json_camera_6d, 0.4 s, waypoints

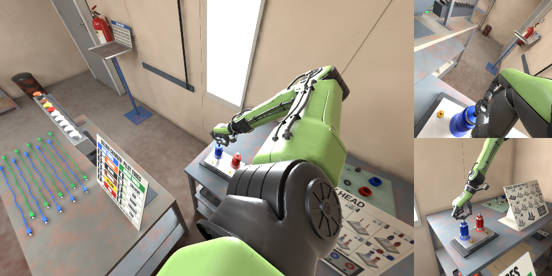R 65 22 834, 0 64 76, -78 -48 40, 16, tips 17 25 107, 18 67 108, 6 45 64, -10 42 57. Base. Head -52 50. Camera 1645, 0 -64 -77
{"arm": {"position": [0.065, 0.022, 0.834], "rotation": [-0.630, 0.592, -0.502, -0.776, -0.483, 0.405], "gripper": 0.016, "thumb": [0.017, 0.025, 0.107], "index": [0.018, 0.067, 0.108], "middle": [0.006, 0.045, 0.064], "ring": [-0.010, 0.042, 0.057]}, "base": [0.000, 0.000, 0.000], "head": [-0.909, 0.873]}

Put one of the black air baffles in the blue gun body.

{"arm": {"position": [0.065, 0.029, 0.841], "rotation": [-0.631, 0.592, -0.502, -0.776, -0.484, 0.405], "gripper": 0.001, "thumb": [0.017, 0.027, 0.105], "index": [0.019, 0.061, 0.105], "middle": [0.006, 0.045, 0.064], "ring": [-0.010, 0.042, 0.057]}, "base": [0.000, 0.000, 0.000], "head": [-0.909, 0.873]}
